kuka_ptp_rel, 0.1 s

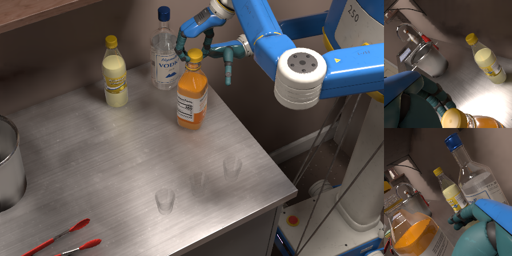R joints -40 6 -1 131 44 -18 43, 410 -225 126, 71 66 -26, 68 -73 0, 96, tips 15 -12 123, 21 106 124, 4 106 125. L joints 90 10 -72 95 51 -95 95, 470 -196 258, 0 0 -100, -100 9 0, 32, tips 14 -22 124, 22 -69 125, 4 -69 125. Torso joints 772. Base. Camera 990 839 1303, -29 -58 -76, -90 43 2

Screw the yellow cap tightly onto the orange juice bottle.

R: PTP_REL {A1 2.60, A2 -1.60, A3 -0.38, A4 -1.99, A5 -2.36, A6 -0.44, A7 0.59}
L: PTP_REL {A1 0.04, A2 0.02, A3 0.04, A4 0.19, A5 0.01, A6 -0.13, A7 0.12}
L: GRIP(16.5)
